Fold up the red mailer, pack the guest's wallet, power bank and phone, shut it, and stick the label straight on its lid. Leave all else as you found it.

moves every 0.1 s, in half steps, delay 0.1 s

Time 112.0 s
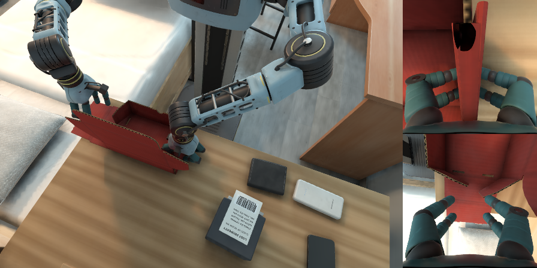C563 R424652346513599495473499404051t519466631i519534631m481533631r481466631e398610421 L493676321498600499593501464011t519514610i519487609m481487609r481513609e559589338

hold
R496502497500504500500
R498502498
hold
Li500483512
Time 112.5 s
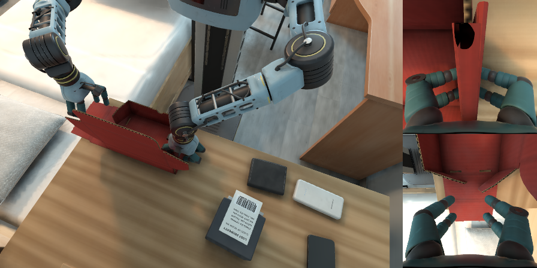C563 R423652347514599495464500407051t519466631i519534631m481533631r481466631e397610422 L493676321498600499593502464011t519514610i519487609m481487609r481513609e559589338

hold
hold
R498504498 Li500483511
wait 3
R495520497
R493538496
R493554494 Li500482511
R502558492
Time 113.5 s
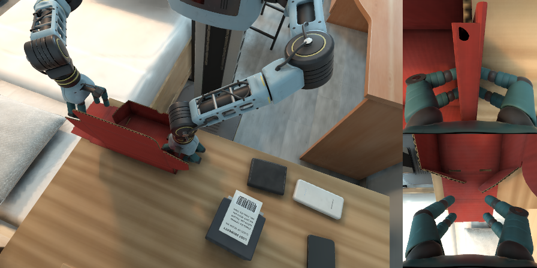C563 R423654346514599495464500407051t519466631i519534631m481533631r481466631e397611422 L493676321498600500593502464011t519514610i519487609m481487609r481513609e559589338

R526546485
R552530476
R571516470499500496500e524512462
R580510467497500493500e524510462
R573506470496500491500
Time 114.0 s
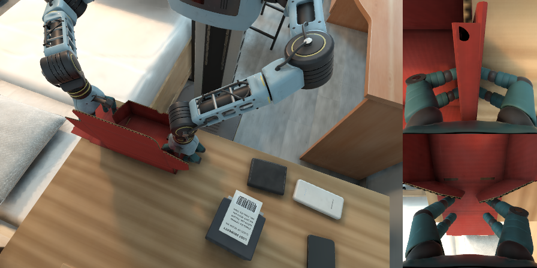C563 R429662343514599495464500407051t518466631i519534631m481533631r481466631e400615419 L493676321498600500593502464011t519514610i519487609m481486609r481513609e559589338

R562502474496500489500t500499500
R549500479496500491500
R538502485 Li500481511
R522502490
R507502495
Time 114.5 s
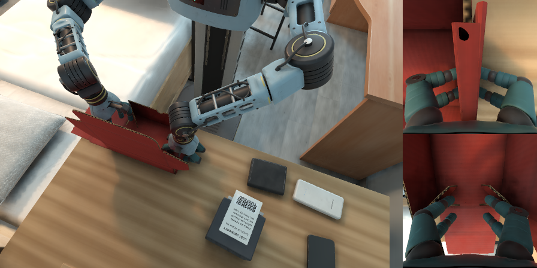C563 R441662339519598492464500407051t518466631i519534631m481533631r481466631e404616414 L493676321498600500593502464011t519514610i519487609m481486609r481513609e559589338

R478494506 L498526502
R449486518i500501501
R419470528500498500500
R401460535500490500500
R399468533495466503500
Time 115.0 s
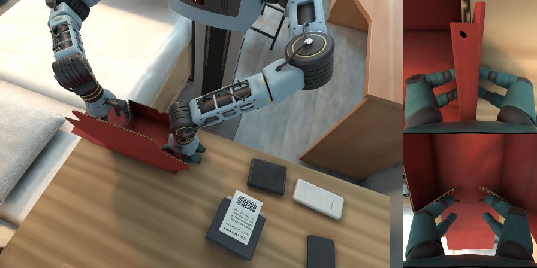C563 R437660341520598492464499407052t518466631i519534631m481533631r481466631e402615417 L493676321498600500593502464011t519514610i519487609m481486609r481513609e559589338

R407484526492440509500
R420502521487418512500i500499499
R429512516487408514500
R436518514485404513500
R438520512485402513500e488486520
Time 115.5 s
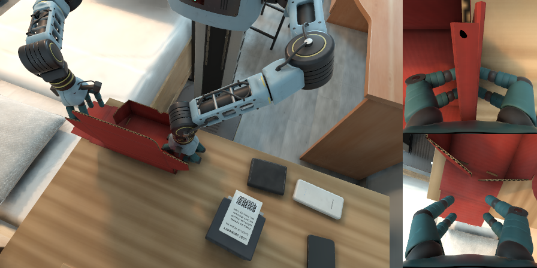C563 R419657346518598493504492400052t518466631i519534631m481533631r481466631e396611425 L493676321498600500593502464011t519514610i519487609m481486609r481513609e560589338

R439522510485402513500
R441522508485404513500 Li500481511
R447518508487414514500
R454516505487426512500
R469512504492450509500
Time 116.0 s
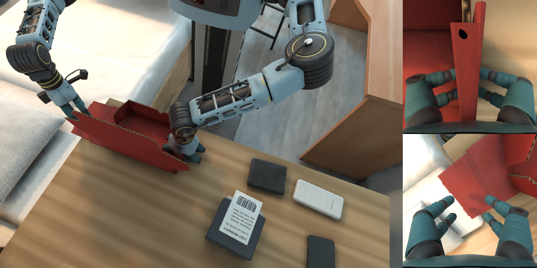C563 R407660349514599493565486426052t518466631i519534631m481533631r481466631e394609429 L493676321498600500593502464011t519514610i519487609m481486609r481513609e560589338

hold
hold
hold
hold
hold
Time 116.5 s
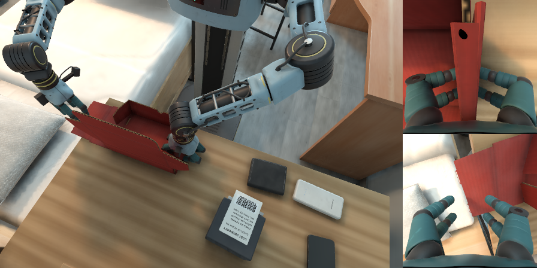C563 R403662350512599492580486442052t518466631i519534631m481533631r481466631e394609430 L493676321498600500593502464011t519514610i519487609m481486609r481513609e560589338

L500516502
L499508504
L499502504m500487508
R502500498 L501498504
R511498496 L510500502i500484508m500491506
R522498494 L521504498i500487506m500494504
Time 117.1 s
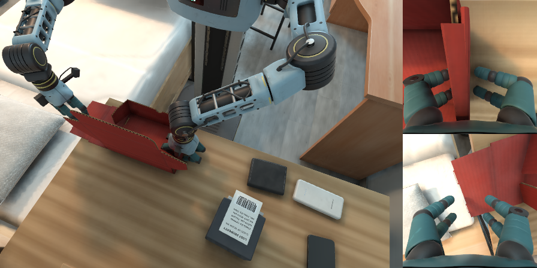C563 R403662349512599492580486442052t518466631i519534631m481533631r481466631e393609430 L493674321498600500593502464018t519514610i519480614m481479614r481513609e560588338

R537498489 L536508493i500491504m500498501
R548498483 L547510487i500495502m500502499
R555496481 L554512484i500501500m500506497
R555496481 L557512481i500507499m500508496e531494500
R550498484e511504476 L551510482i500509498m500510495e527496499
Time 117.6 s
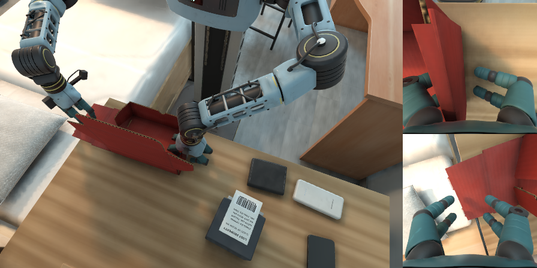C563 R410662346512599492580486442052t518466631i519534631m481533631r481466631e395610427 L499674319498600500593502464025t519514610i519472615m481477615r481513609e566587338

R541502488 L544508482i500511497m500509494
R528502493 L531508488i500510497m500508494
Li500509497m500506495
R508500502 L508508502i500506498
L504512503i500505498
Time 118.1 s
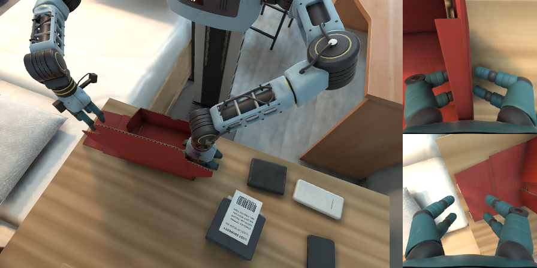C563 R417662344512599492580486442052t518466631i519534631m481533631r481466631e396611424 L506675316499600500593501464012t519514610i519486611m481487608r481513609e571587338

L501518504m500499501
L503522505i500502499
L504522503
Lr500499499
Li500500501m500498501
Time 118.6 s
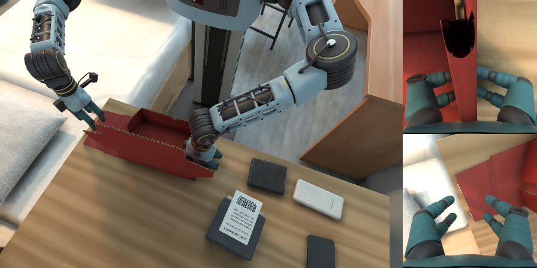C563 R417662345512599492580486442052t518466631i519534631m481533631r481466631e396611424 L505676316499600499594501465009t519514610i519488608m481488608r481514610e571587338

Lm500498502
Li500499502m500497502
Lm500497503
Li500498503
hold
R504498499 Lm500496503r500498499
Li500497504m500496504
hold
R502498500 Lm500495504
Li500496504
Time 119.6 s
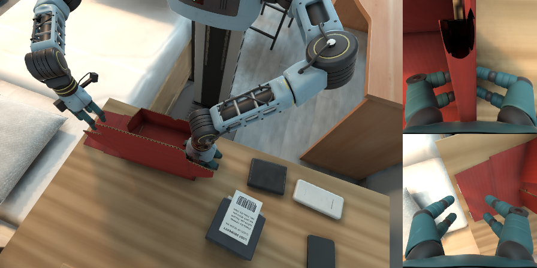C563 R417662345512599492580486442052t518466631i519534631m481533631r481466631e396611424 L506676316499600499593501465010t519514610i519488608m481488608r481514609e571587338

Li500496505m500495505r500498499
hold
Rt500499500i500502501m500502501r500498501 Li500495505m500494505
Rt500491502i500510502m500510502r500491502
Rt500483502i500521502m500521502r500479502 Lm500494506r500498499
Rt500475501i500528500m500525501r500473500 Li500494506
Rt500477498i500524498m500524498r500476498
Rt500484498m500516498 Lm500493506
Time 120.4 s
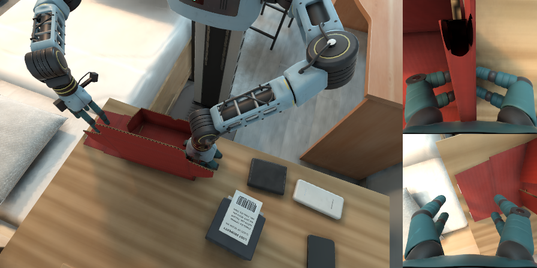C563 R417661345512599492580486442094t518445633i519555633m481554633r481445633e396611424 L506676316498600499593501464010t519514610i519488608m481487608r481514609e571587338

hold
Li500493506r500497499
Li500493507
R501504496500498500500t500512500i500488500m500488500r500512500 Lm500493507
R499510494m500488500 Li500492507
R496518489500496500500t500510499i500488500m500489500r500512500 Lm500492507
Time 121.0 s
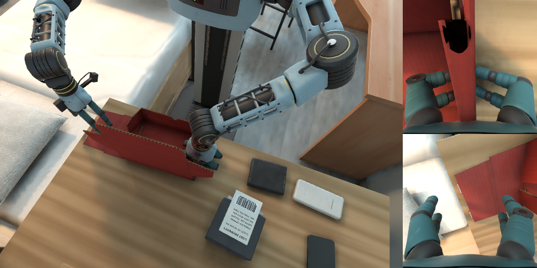C563 R417662344512599492581486443104t518440632i519560631m481561632r481440631e396611424 L506676316498600499593501464010t519514610i519488608m481487608r481513609e571587338

R495526485500496500500t500509499i500489499m500490499r500511499
R493532482500494500500t500510500i500489498m500489500r500511498
R493534482500494500500t500512495i500488492m500489496r500512492 Lr500498498
R493532484500494500500t500512488i500486486m500489489r500515486 Li500491507
R495528487500494500500t500517482i500484483m500485484r500516483
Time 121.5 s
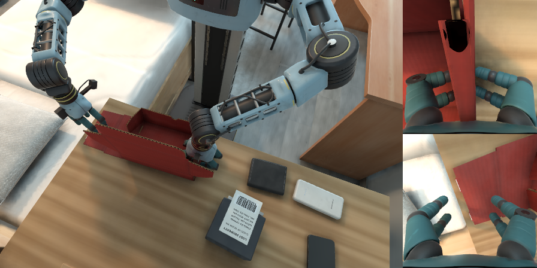C563 R416667342512599493583486445069t518457629i519542627m481544630r481458627e398613421 L506676316498600499593501464010t519514610i519488608m481487608r481513609e571587338

R496522489t500514485i500487486m500485484r500513486 Li500491508m500491508
Rt500510489i500490490m500488487r500509490
Rt500507494i500493494m500491491r500507494 Li500490508
Rt500502497i500498497m500497496r500502497
Rt500503498i500497498m500498497r500503498
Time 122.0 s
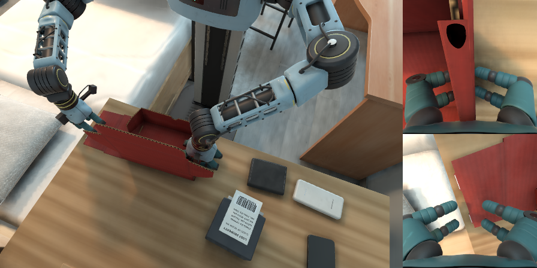C563 R415671340513599493584486447034t519475610i519525610m481526611r481475610e400614420 L506676316498600499593501464010t519514610i519487608m481487609r481513609e571587338

Rt500501499i500499499m500499499r500501499
R500502498i500498500m500498499r500502500 Lm500490508
R505512497t500502499i500496498m500496498r500504498 Li500489509
R509522498t500500501i500499500m500499500r500501500 Lr500499499
R511526498t500500501m500499500
R511524498
R511518496
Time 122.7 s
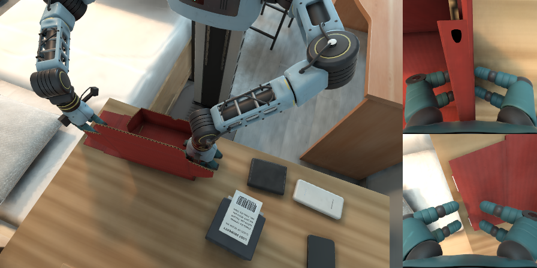C563 R416673340512599493584486447029t519477609i519522609m481523609r481478609e400615419 L506676316498600499593501464010t519514610i519487609m481487609r481513609e571587338

R513510495 Li500488509
R515508495 Lm500490508
R518506493
R516506493r500499501
R516504493 Lm500489508
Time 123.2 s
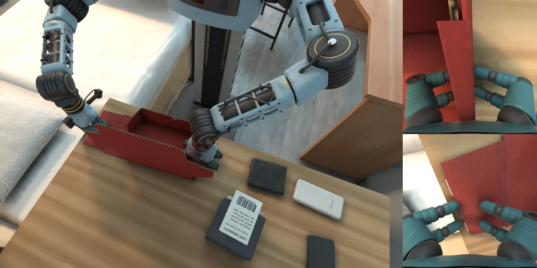C563 R418675339512599493584486447029t519477609i519523609m481523609r481478608e401616418 L506676316498600499593501464011t519514610i519487609m481487609r481513609e571587338

hold
R513506495t500502501 Li500487509
hold
Rt500503500
R511508496498502500500t500504500
Rt500505499
Li500486509
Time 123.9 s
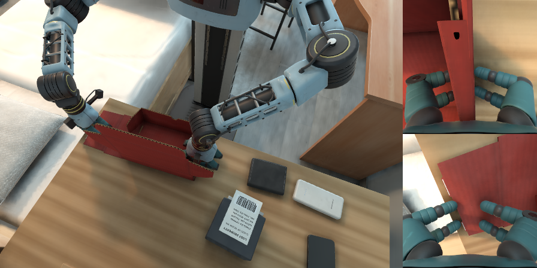C563 R419674339512599494584487448032t519474610i519523609m481523609r481477609e402616417 L506676316498600499593501464010t519514610i519487609m481487609r481513609e571587338

hold
R511506496t500506499
R511504496
R511502496t500507499 Lm500488509
R511498496t500507498
R511496496t500508498 Li500485510
R511494496
R511490496t500509497
R511488496t500510496
R511484494
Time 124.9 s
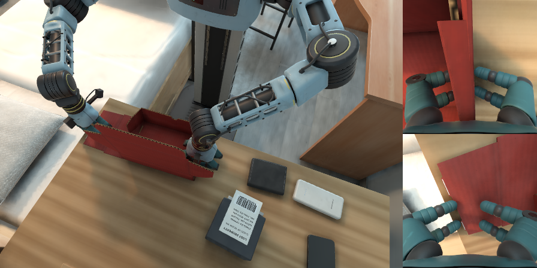C563 R419674339512599493584486448033t519474611i519523609m481523609r481477609e401616418 L506676316498600499593501464011t519514610i519487609m481487609r481513609e571587338

R511484494t500511495
R513482495t500511494 Li500484509
R516482493t500512494
R516482493t500512494 L501522504m500487508
R518482493t500512494
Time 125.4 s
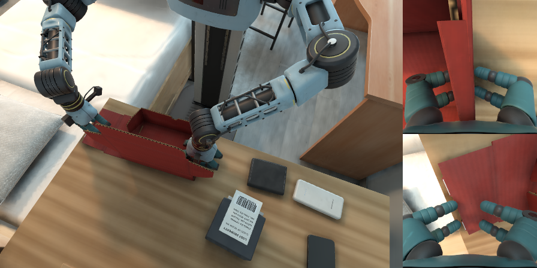C563 R420670339512599493584486448032t519475610i519523609m481523609r481477609e401615418 L506676316498600499593501464011t519514610i519487609m481487609r481513609e571587338

R522480492t500512494 Li500484510m500487509
R526476491t500512494
R533474488
R540470486
R547470481
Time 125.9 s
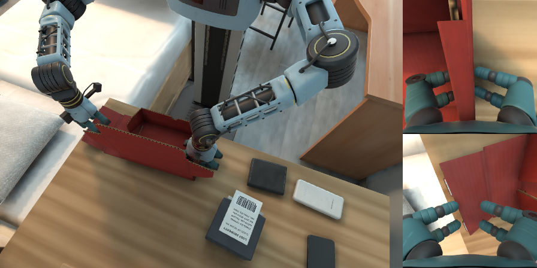C563 R421665338512599493584486448030t519477608i519523609m481523609r481477609e401613417 L506676316498600499593501464011t519514610i519487609m481487609r481513609e571587338

R553472478
R558480477t500510497
R560488475e516496473 Lm500487508r500500499
R548488485498500500500t500505498
R526474503498494500500t500500499 Li500484509r500501500
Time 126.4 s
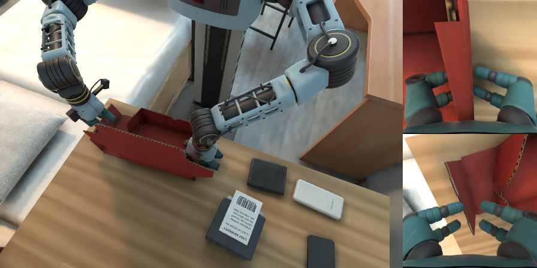C563 R431658335512599494584486447021t519485606i519523609m481523609r481477609e403612412 L506676316498600499593502464012t519514610i519486609m481486610r481513609e571587338

R489468522497484495500t500497500 Lr500500501
R452472533496476491500t500493502 Li500485509
R425490538495468487500t500493502r500501499
R411504537493466482500t500494502 Li500486509
R418520532491470476500 Lm500489508
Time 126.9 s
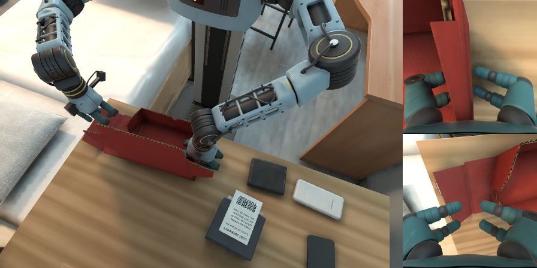C563 R428654339516598493589482458026t519480608i519523609m481523609r481476609e400610416 L506676316498600499593502464012t519514610i519485609m481485610r481513609e571587338

R443534521488480469500
R467536510489490471500 Lm500490508
R485526503494496480500 Li500487509
hold
R498506500 Lm500490507
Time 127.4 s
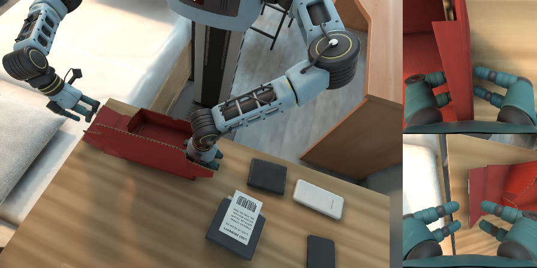C563 R417659343535593490589464472029t519477609i519523609m481523609r481477609e396612425 L506676316498600499593502464012t519514610i519486609m481486609r481513609e571587338

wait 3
Li500487509
hold
R498502500
hold
Lm500490507
hold
hold
R511528494496500489500t500501499i500498499m500498499r500502499
